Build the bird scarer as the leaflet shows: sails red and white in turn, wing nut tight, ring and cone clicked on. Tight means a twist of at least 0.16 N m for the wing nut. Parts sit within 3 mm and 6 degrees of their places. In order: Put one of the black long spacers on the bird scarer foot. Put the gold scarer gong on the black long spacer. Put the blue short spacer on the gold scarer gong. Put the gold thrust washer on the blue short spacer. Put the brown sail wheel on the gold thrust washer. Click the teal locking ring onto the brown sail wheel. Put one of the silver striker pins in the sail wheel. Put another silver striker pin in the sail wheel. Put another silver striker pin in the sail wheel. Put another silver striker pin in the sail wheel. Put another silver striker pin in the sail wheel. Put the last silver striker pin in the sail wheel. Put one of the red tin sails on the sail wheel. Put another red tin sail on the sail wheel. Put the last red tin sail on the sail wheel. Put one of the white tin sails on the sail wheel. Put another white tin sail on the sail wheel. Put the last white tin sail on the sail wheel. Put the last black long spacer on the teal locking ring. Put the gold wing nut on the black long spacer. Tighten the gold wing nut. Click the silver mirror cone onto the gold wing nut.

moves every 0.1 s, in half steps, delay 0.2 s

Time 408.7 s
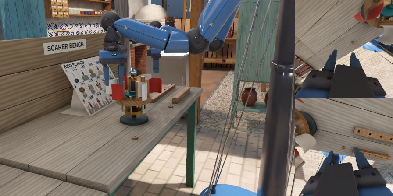C516 R509561614500600500500500600064e586523608 L465553503500600500593500536044e543513502

hold
hold
hold
hold
hold
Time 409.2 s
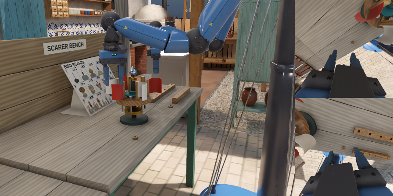C516 R509561614501600500500500600064e586522608 L465553503500600500593500536044e543513502

done
